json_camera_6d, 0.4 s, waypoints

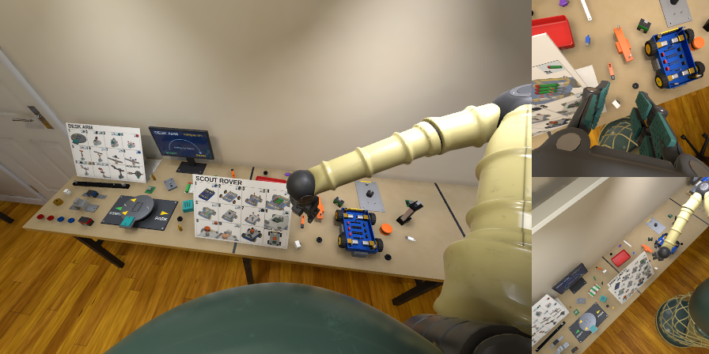R 149 130 784, 22 46 86, 75 49 -45, 46. Base. Camera 1669, 0 -68 -74
{"arm": {"position": [0.149, 0.130, 0.784], "rotation": [0.627, -0.742, 0.237, 0.749, 0.490, -0.447], "gripper": 0.046}, "base": [0.000, 0.000, 0.000]}

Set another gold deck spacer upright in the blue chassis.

{"arm": {"position": [-0.002, 0.121, 0.794], "rotation": [0.604, -0.717, 0.349, 0.785, 0.459, -0.416], "gripper": 0.046}, "base": [0.000, 0.000, 0.000]}
